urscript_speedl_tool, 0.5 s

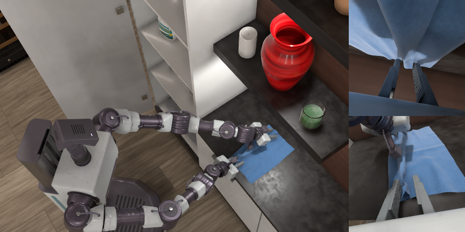R 131 2019 870, 64 56 53, 64 0 -77, 28. L 305 2020 1005, 70 65 31, -40 0 92, 30. Camera 2037, -8 87 49, 100 9 0

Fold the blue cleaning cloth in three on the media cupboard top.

speedl(in_tool([-0.002, 0.021, -0.007, 0.00, -0.01, 0.00]), a=5) # right
rq_move(145) # right
speedl(in_tool([0.000, -0.019, -0.007, 0.00, 0.00, 0.00]), a=5) # left
rq_move(144) # left
